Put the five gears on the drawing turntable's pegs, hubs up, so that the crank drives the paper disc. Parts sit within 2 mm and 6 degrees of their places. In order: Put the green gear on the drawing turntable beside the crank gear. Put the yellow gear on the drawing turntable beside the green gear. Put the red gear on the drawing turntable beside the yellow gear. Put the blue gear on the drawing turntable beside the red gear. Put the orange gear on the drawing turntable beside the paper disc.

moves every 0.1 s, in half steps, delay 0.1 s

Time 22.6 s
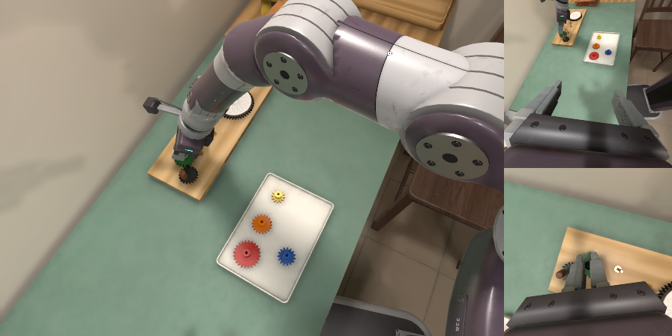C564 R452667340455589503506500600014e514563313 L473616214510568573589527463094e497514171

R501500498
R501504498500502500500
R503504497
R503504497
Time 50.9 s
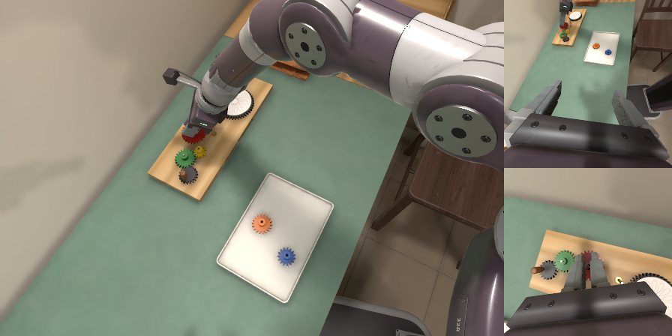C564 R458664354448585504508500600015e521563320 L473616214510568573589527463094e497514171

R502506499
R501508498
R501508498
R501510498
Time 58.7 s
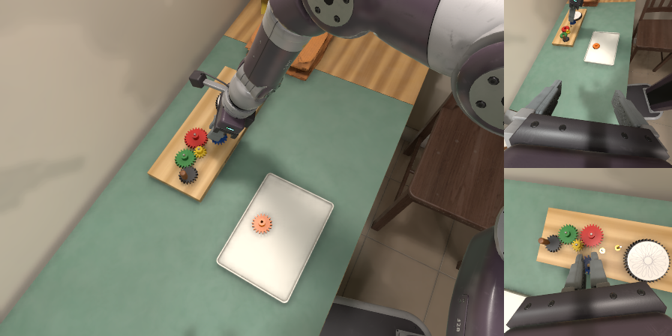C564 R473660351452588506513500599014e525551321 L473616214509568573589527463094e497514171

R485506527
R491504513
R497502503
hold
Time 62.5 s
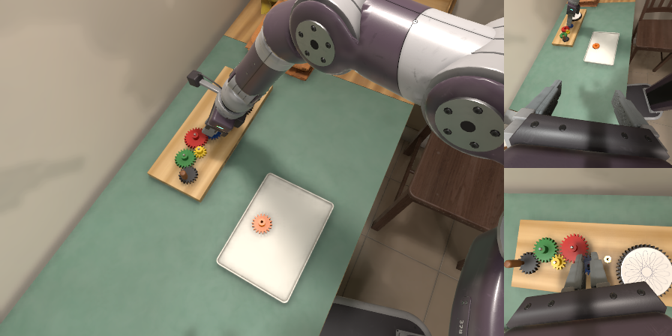C564 R468670358452587513525499597014e524564322 L473616213510567573589527463094e497514171

hold
R501500502500500500500
hold
hold
hold
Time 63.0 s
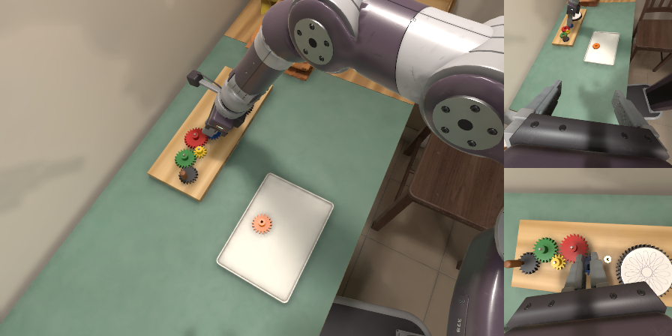C564 R468670358453587513525500597014e524564322 L473616214510568573589527463094e497514171

R502498499
R502498499500500500500
hold
hold
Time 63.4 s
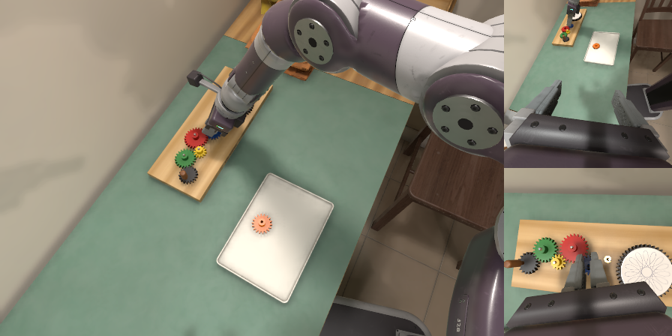C564 R468670358453587513525500597014e524564322 L473616214510568573589527463094e497514171

R503498497
hold
hold
hold
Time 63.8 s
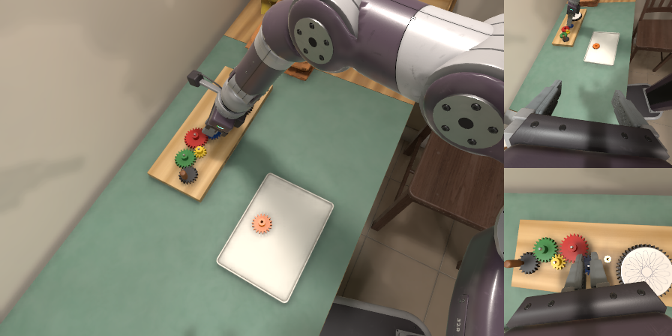C564 R468670358453587513525500597014e524564322 L473616214510568573589527463094e497514171

hold
R501498498500500500510
hold
hold
hold
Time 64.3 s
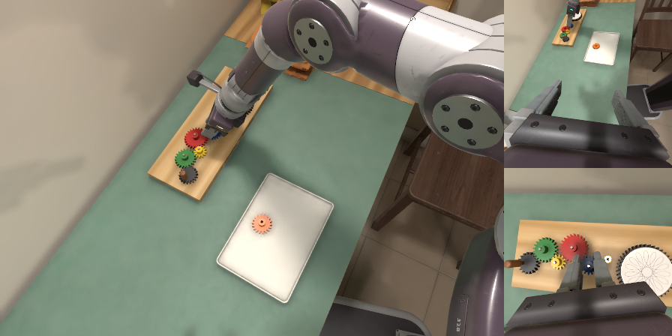C564 R468670358453587513525500597024e524564322 L473616214510568573589527463094e497514171

R504496499
R503492497
R506486490499500498500
R512476476
R525474456500498500500
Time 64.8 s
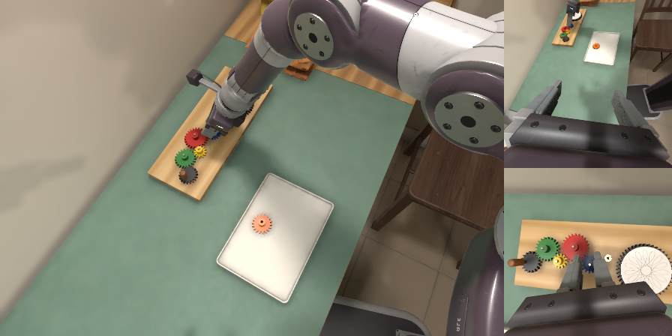C564 R469669357453588512525500597024e523562322 L473616214510568573589527463094e497514171

R537478432500494500500
R547486414500486500500
R550492405500476500500
R549496406498470501504
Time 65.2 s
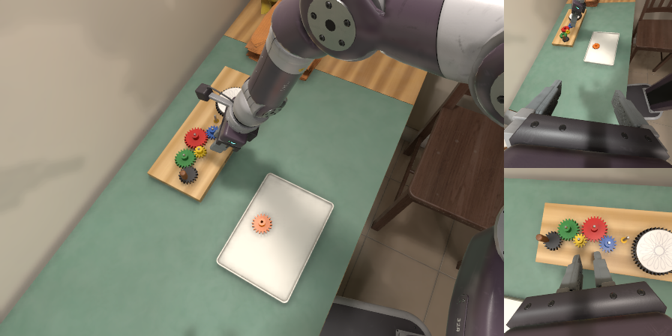C564 R477664340452587509516499599024e527552315 L473616213510568573589527463094e497514171

R547500408498466501500
R545502409498464501505
R545502409498464501500
R545504409498466501500
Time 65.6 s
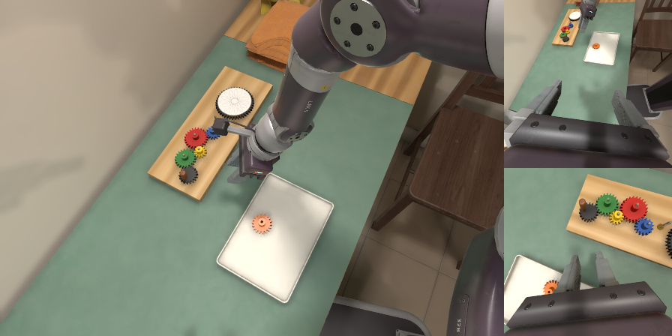C564 R485665323451587498494499600030e529549311 L473616214510568573589527463094e497514171

R546508411496470501500
R545514415496476501500
R538520427498484501500
R531526446500492500500
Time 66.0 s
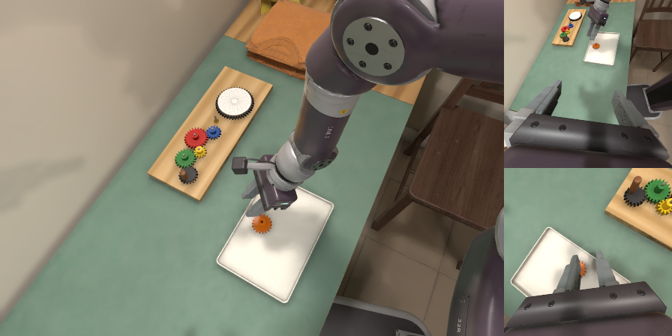C564 R494667305451586487475500597030e531549306 L473616213510568573589527463094e497514171

R520530467
R510530485
R505522495
R504512499
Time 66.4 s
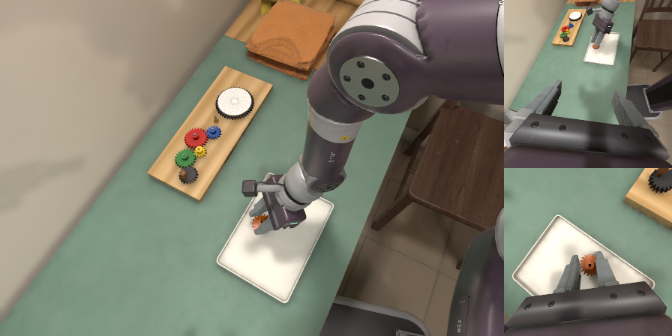C564 R497674299452586486473500596030e531555303 L473616213510568573589527463094e497514171

hold
hold
hold
R502498499500500500494
R501496502500500500470
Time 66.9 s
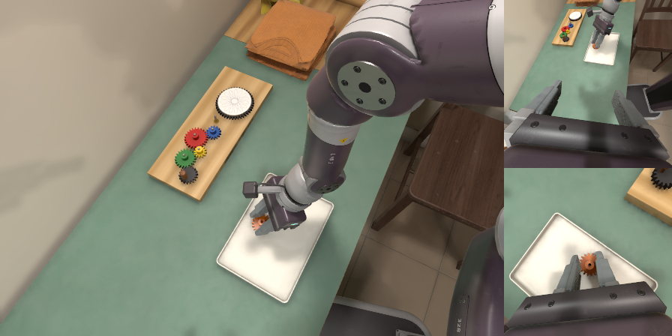C564 R497675299452586486473500596030e531556303 L473616213510568573589527463094e497514171

hold
hold
hold
R502496499
R501484502
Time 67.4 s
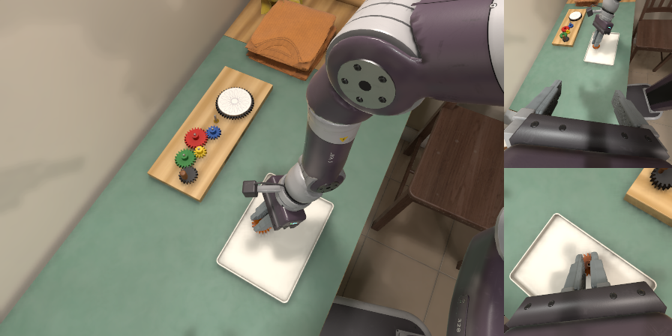C564 R497674299452586486473500596015e531556303 L473616213510568573589527463094e497514171

R497472511
R486458533
R474448557498502501500
R466452580498510501500
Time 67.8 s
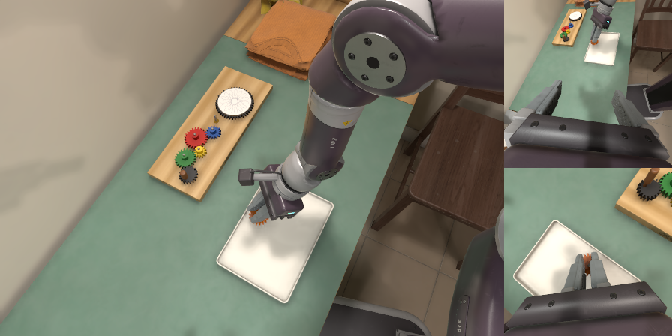C564 R495667304452586486473500596015e531551304 L473616213510568573589527463094e497514171

R461464592500518500500
R459474599501524502500
R459480601501526502500
R458486603502530499500
